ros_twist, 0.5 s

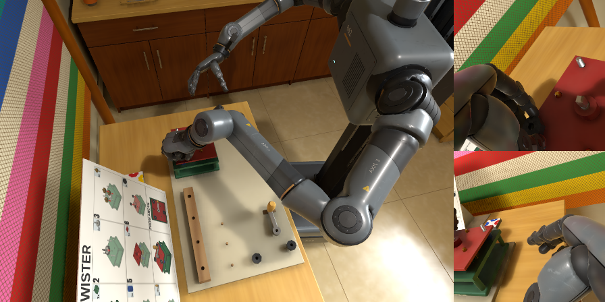R 525 -115 116, -9 80 -60, 100 9 -3, 96, tips 17 -13 122, 29 106 123, 6 107 125, -18 107 121. L 611 162 119, 0 0 -100, -97 25 0, 18, tips 17 -28 123, 25 -64 124, 6 -61 124, -14 -42 56. Base. Camera 508 615 827, -4 -55 -84, -100 4 2

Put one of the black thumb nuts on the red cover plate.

right_twist: {linear: {x: 0.000, y: 0.000, z: 0.000}, angular: {x: 0.00, y: 0.00, z: 0.00}}
right_gripper: {position: 0.096}
right_thumb: {thumb_x: 0.000, thumb_y: 0.000, thumb_z: 0.000}
right_index: {index_x: 0.000, index_y: 0.000, index_z: 0.000}
right_middle: {middle_x: 0.000, middle_y: 0.000, middle_z: 0.000}
right_ring: {ring_x: 0.000, ring_y: 0.000, ring_z: 0.000}
left_twist: {linear: {x: 0.000, y: -0.002, z: 0.002}, angular: {x: 0.01, y: -0.01, z: -0.68}}
left_gripper: {position: 0.003}
left_thumb: {thumb_x: 0.000, thumb_y: 0.000, thumb_z: 0.000}
left_index: {index_x: 0.000, index_y: 0.000, index_z: 0.000}
left_middle: {middle_x: 0.000, middle_y: 0.000, middle_z: 0.000}
left_ring: {ring_x: 0.000, ring_y: 0.000, ring_z: 0.000}
cmd_vel: {linear: {x: 0.000, y: 0.000}, angular: {z: 0.000}}
